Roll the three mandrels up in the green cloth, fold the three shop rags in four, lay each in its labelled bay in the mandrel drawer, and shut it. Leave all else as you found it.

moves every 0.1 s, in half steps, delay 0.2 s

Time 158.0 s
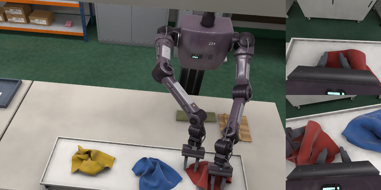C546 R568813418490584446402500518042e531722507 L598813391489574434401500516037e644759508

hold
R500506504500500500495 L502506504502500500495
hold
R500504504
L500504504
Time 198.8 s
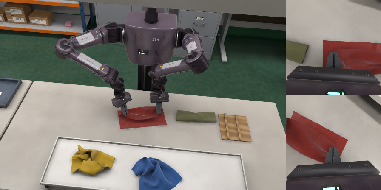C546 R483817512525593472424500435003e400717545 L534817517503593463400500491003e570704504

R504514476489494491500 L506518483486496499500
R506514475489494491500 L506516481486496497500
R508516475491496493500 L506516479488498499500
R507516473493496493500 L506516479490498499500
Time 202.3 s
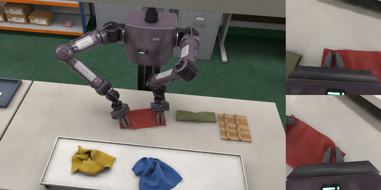C546 R485829501540584463432500427015e398729551 L536829507507584446401500488014e560715504

R495498494500500500506 L508500501500500500506
R498500496 L508500501
R498500496500500500506 L508500503500500500506
R498500496 L508500503
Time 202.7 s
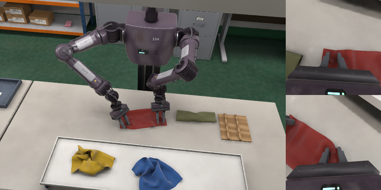C546 R484829500540584463432500427027e397729551 L537829507507584446401500488025e561715504

R495498494500500502506 L508500503500500500505e516506496
R496498496 L508500503
R498498496498500500507 L508500503500500500506
R498498496 L508500501
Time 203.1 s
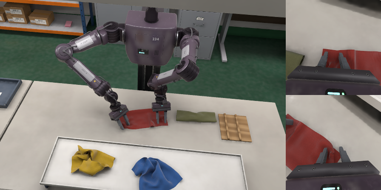C546 R482829499539584463432500427039e397728551 L539829508507584446401500488036e563716503

R496498498 L508500501
R496498498 L508500503e514504499
R498498496e502496496 L508500503e522508498
R500490498 L506492501e518500498
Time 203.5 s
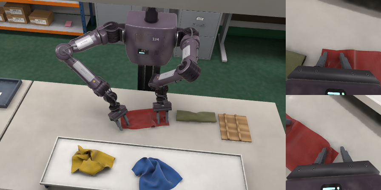C546 R481829498540584463432499427046e397729552 L540829508507584446401500488042e565716503

R502482500 L504486502
R502476504 L502476504
R500468502 L500468502
R502472502 L500472502
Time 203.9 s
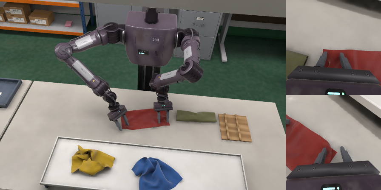C546 R481826497540584463432500427046e396727553 L541827508507584446401500488042e567715503

R502482502e502486496 L500478502
R502490502e502490496 L502488502
hold
hold
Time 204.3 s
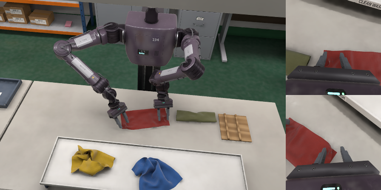C546 R481821497540584462432499427046e395724554 L541821508507584446401500488042e568711503

hold
R509492505504506502500 L510484495500502500500
R517482508507512505500 L517466484500504500500
R527474511509516507500 L526448473500506500500
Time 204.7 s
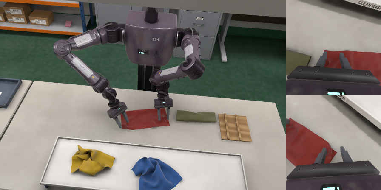C546 R482820498538585463430500429046e396724553 L542819507506584446401500489042e569710503

R534470515511520509500 L531438469500508500500e598440518
R536472517511524511500 L526440461500508502500e625464528
R534478519513524511500 L521446452498508502500e634490535
R530486519515522511500 L516456438498506500500e625516540
